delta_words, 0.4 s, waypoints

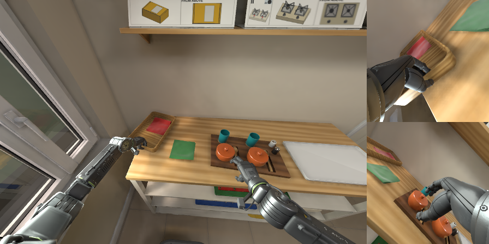R 226 510 256, -5 88 47, -9 -47 88, 52, tips 12 7 105, 20 72 105, 5 72 105, -9 34 55, -18 33 50. L -254 643 470, 4 99 10, -37 10 -92, 0, tips 13 -34 102, 20 -46 104, 3 -46 104, -8 -35 48, -18 -35 43. Base. Head 4 42. Camera 1529, 0 67 74, 100 0 0

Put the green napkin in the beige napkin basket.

R right 0 close 1t500500500i500500500l500500499 L right 41 down 1 ccw 8t503481491i497511495m500509495r500500500l500500500 B500500500
